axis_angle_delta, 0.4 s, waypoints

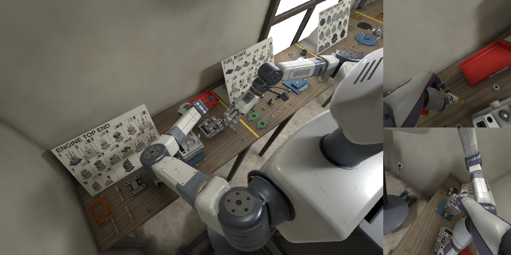R 357 -117 260, 0 0 -100, -2 100 0, 96, tips 14 -28 114, 21 121 115, 4 122 115, -13 123 112, -28 118 91. L 610 -5 86, 1 -7 -100, -100 -6 0, 0, tips 15 -40 124, 16 -57 125, 6 -44 66, -9 -40 58, -21 -41 53. Base. Camera 88 344 950, 44 -31 -84, -58 -82 0

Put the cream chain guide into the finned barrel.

right thumb: 0.0 0.0 0.0; index: 0.0 0.0 -0.1; middle: 0.0 0.0 0.0; ring: 0.0 0.0 0.0; little: -0.1 0.0 0.0
left position: -0.1 -0.1 3.4; gripper: 0.0; thumb: 0.1 -1.0 -0.4; index: 0.2 1.1 -0.4; middle: 0.0 0.0 -0.3; ring: 0.0 -0.1 -0.2; little: -0.1 -0.1 -0.2
base: 0.0 0.0 0.0
